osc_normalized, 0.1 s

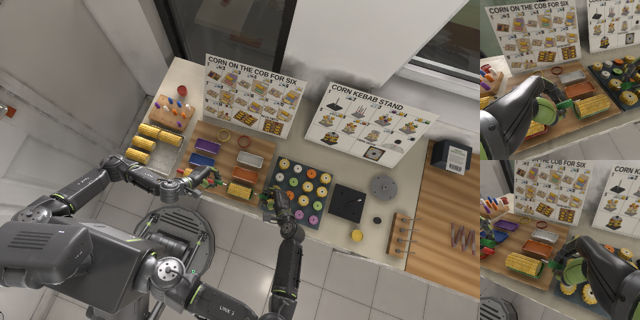R 394 -421 109, 0 52 -85, 100 2 1, 12, tips 16 34 124, 24 61 125, 6 60 126, -10 42 56, -22 42 51. L 387 -214 113, 2 -54 -84, -100 -3 -1, 12, tips 13 -34 124, 24 -62 125, 6 -59 125, -10 -42 56, -22 -41 51. Base. Camera 238 -374 1159, 25 9 -96, 34 -94 0

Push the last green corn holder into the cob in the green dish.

[0.009, 0.023, -0.059, -0.043, 0.000, 0.056, 1.00, 0.000, 0.000, 0.000, 0.000, 0.000, 0.000, 0.000, 0.000, 0.000, 0.000, 0.000, 0.000, 0.000, 0.000, 0.000, 0.001, 0.007, -0.027, 0.078, -0.002, 0.000, 1.00, 0.000, 0.000, 0.000, 0.000, 0.000, 0.000, 0.000, 0.000, 0.000, 0.000, 0.000, 0.000, 0.000, 0.000, 0.000, 0.000, 0.000, 0.000]
